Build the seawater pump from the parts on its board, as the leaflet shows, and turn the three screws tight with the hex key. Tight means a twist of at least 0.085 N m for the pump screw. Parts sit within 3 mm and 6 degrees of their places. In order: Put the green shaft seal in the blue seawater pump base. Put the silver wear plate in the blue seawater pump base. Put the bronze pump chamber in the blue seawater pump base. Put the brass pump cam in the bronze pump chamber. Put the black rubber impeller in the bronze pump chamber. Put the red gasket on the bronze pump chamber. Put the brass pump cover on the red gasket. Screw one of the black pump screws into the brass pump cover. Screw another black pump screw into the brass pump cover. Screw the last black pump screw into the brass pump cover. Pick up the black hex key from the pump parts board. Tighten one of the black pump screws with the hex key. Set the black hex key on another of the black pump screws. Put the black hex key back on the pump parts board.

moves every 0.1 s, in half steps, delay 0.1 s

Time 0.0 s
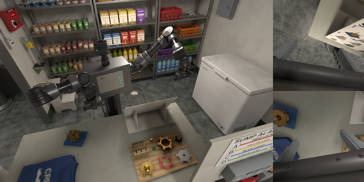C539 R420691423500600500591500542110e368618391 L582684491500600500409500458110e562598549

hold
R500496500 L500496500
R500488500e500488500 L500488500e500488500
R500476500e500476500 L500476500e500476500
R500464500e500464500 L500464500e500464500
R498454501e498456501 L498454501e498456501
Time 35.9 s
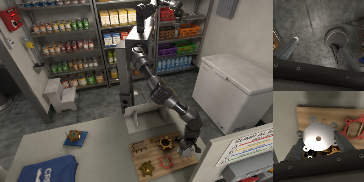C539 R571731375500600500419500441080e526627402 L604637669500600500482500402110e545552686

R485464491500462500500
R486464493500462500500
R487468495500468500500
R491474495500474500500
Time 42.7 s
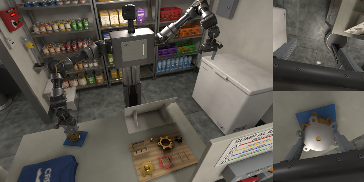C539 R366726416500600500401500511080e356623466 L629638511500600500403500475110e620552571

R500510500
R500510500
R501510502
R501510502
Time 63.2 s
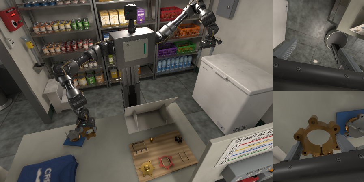C539 R400717407500600500400500503080e368619454 L633637523500600500406500467110e619552581

B502500472
R504494500 L504502505 B501500482
B501500492
R504494500 L502500506
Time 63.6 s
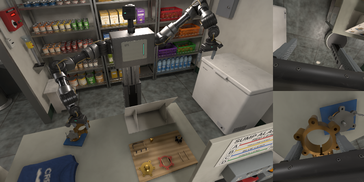C539 R389717413500600500401500510080e362619460 L629638512500600500404500474110e620552572

hold
hold
hold
hold
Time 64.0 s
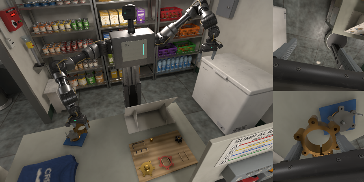C539 R389717413500600500401500510080e362619460 L630638512500600500404500474110e620552572

R492496501
R482496503
R466496506
R449494509
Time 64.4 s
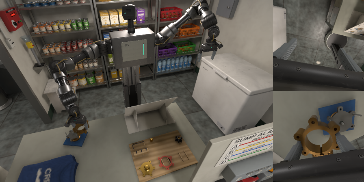C539 R388717413500600500401500510080e362619460 L630638512500600500404500474110e620552573

R433496512
R422496512
R430498511
R447500508
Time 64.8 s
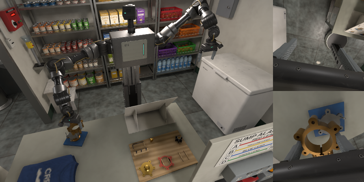C539 R375717414500600500401500510080e356619465 L630638512500600500404500474110e620552573

R466506506
R482510503
R494512502
R498510501
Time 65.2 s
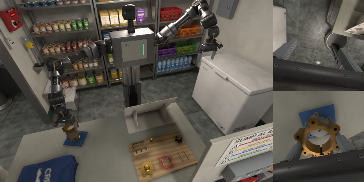C539 R367720415500600500401500510080e354620467 L630637512500600500404500474110e620552573

R500504500
hold
hold
hold
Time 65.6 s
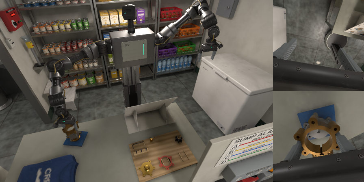C539 R367722415500600500401500510080e355621467 L630637512500600500404500474110e620552573

hold
hold
R499494503
hold
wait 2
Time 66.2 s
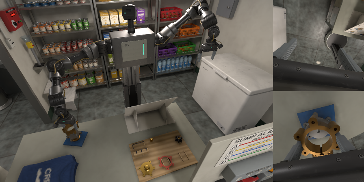C539 R366722415500600500401500510080e354621467 L630638512500600500404500474110e620552573

hold
R503498501
R503500503502500499500
R502504504
R501506502
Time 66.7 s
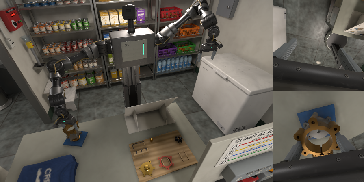C539 R367723415500600501401500510080e355621467 L630638512500600500404500474110e620552573

R500506500
R502504499
R501506502
R502506504
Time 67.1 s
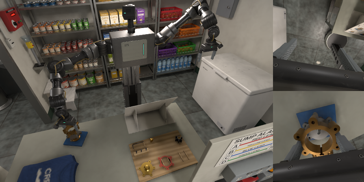C539 R367725415500600500401500510080e356623466 L630637512500600500404500474110e620552573

R501506502
R501506502
R501506502
R501506502
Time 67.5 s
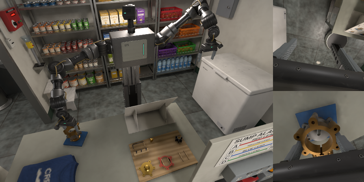C539 R367727415500600500401500510080e356624466 L630637512500600500404500474110e620552573

R501506502
R499506503
R501506502
R501506502
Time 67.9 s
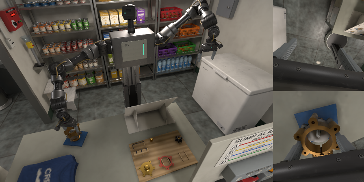C539 R366730415500600500401500510080e357625465 L630638512500600500404500474110e620552573

R501508502
R501508502
R501506502
R501506502
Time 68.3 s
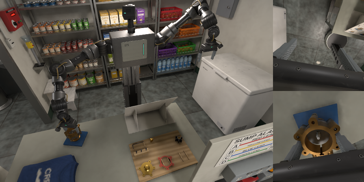C539 R366733415500600500401500510080e358627465 L630637512500600500404500474110e620552573

R501506502
R501506502
R501506502
R501506502
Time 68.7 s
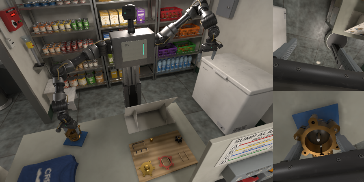C539 R366735415500600500401500510080e358628464 L630638512500600500404500474110e620552573

R501506502
R501504502
hold
R501496502
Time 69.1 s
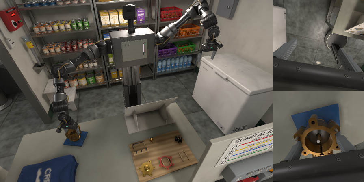C539 R367736415500600500401500510080e359629464 L630638512500600500404500474110e620552573

hold
hold
hold
hold
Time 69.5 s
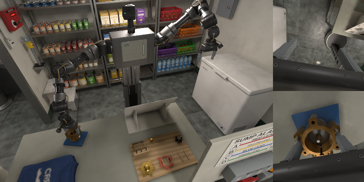C539 R366736415500600500401500510080e359629464 L630638512500600500404500474110e620552573

hold
R501500502500500500514
R499500503500500500509
hold
hold
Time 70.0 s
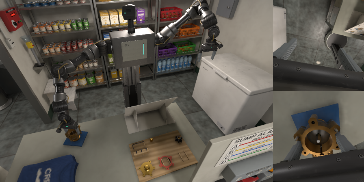C539 R366736416500600500401500510085e359629464 L630637512500600500404500474110e620552573

hold
hold
hold
hold
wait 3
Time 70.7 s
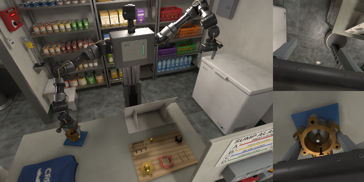C539 R366736416500600500401500510089e359629464 L630638512500600500404500474110e620552573

R499500498
hold
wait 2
R503492501
R503482501
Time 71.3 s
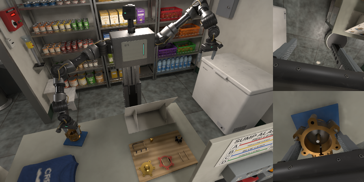C539 R366735416500600501401500510089e359629464 L630638512500600500404500474110e620552573

R500466500
R500452500
R500446500
R500446500
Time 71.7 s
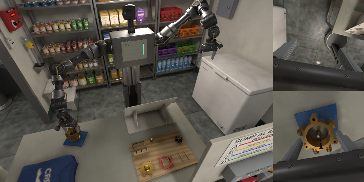C539 R367728416500600500401500510089e357625465 L630638512500600500404500474110e620552573

R500458500
R500474500500506500500
R501490502500542500500
R500496500500580500500
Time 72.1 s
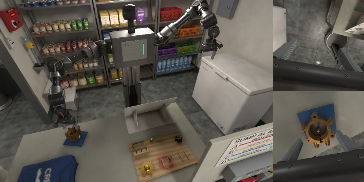C539 R367721416500600500401500514089e354621467 L630638512500600500404500474110e620552573

R500498500500604500500
R498500501500608500500
R500500500500608500500
R500500500502608499500e502504499
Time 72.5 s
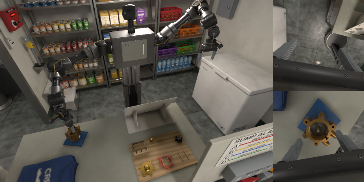C539 R366721416500600500440500580089e353624468 L630638512500600500404500474110e620552573

R499500498500610500500
R499498498500602500460
R501500502501570502460
R503500501500534500460
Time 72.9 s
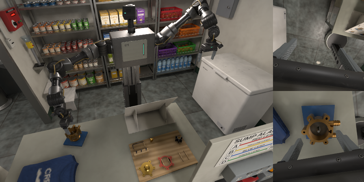C539 R366721415500600500497500600089e353625469 L630638512500600500404500474110e620552573

R504502500500516500500
R504502500500514500460
R506500499500516500473
R506500499500516500500
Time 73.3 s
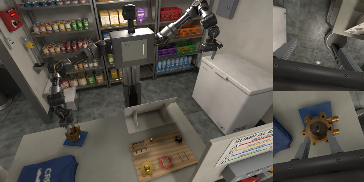C539 R367721416500600500511500599038e354625468 L630638512500600500404500474110e620552573

R504500498500512500500
R502502499500508500500
hold
hold
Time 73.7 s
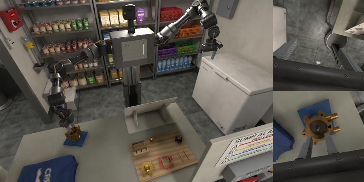C539 R368721415500600500519500598032e354626468 L630638512500600500404500474110e620552573

hold
B500500502
B498500509
B496500520
R503498501 L502500504 B494500531
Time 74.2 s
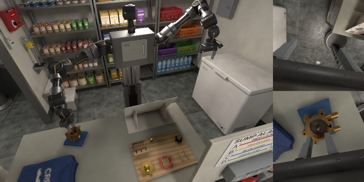C539 R370721414500600500518500598032e356626466 L630638515500600500404500472110e619552577

B492500541
R505496502 L502500506 B490500550
L502500506 B489499558
B487499566
